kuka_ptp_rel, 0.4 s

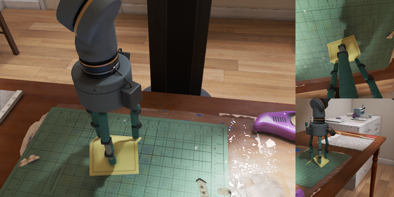R joints 21 -19 59 76 -14 53 -52, 660 -70 34, 0 0 -100, 58 -81 0, 76. Torso joints 724. Camera 1009 82 498, -72 -16 -68, -17 98 -4

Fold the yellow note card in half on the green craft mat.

PTP_REL {A1 0.01, A2 -0.02, A3 -0.18, A4 -0.07, A5 -0.06, A6 0.32, A7 -0.56}
GRIP(64.0)
